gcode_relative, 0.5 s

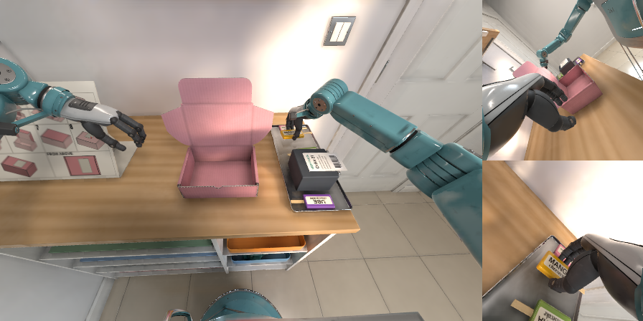R 666 -226 58, 0 0 -100, 100 7 0, 41, tips 15 18 124, 21 73 125, 4 74 125. L 502 282 162, 2 -25 -97, -7 96 -26, 36, tips 15 -21 124, 21 -72 125, 4 -73 125. Base. Camera 166 -3 452, 67 -3 -74, -4 -100 0

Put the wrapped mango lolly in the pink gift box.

T1 G91 G1 X0.5 Y0.4 Z37.5 A0.0 B0.0 C0.0 S25.7
T1 M100 (thumb) -0.2 1.2 -0.2
T2 G91 G1 X0.1 Y0.0 Z-0.5 A0.0 B0.0 C0.0 S36.4
